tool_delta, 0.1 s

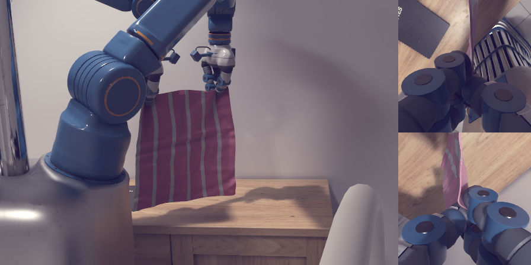R 42 176 1512, -7 99 10, -55 -12 82, 0, tips 0 -5 116, 17 8 119, -18 6 119. L -138 177 1392, -6 99 10, 56 12 -82, 0, tips 0 4 115, 20 -4 118, -19 -6 118. Camera 496, -1 19 98, 100 5 0

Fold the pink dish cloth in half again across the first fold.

R513532499501502481500t500508494i498493496m503494497 L489505495499497482500t500493495i495509495m503510494
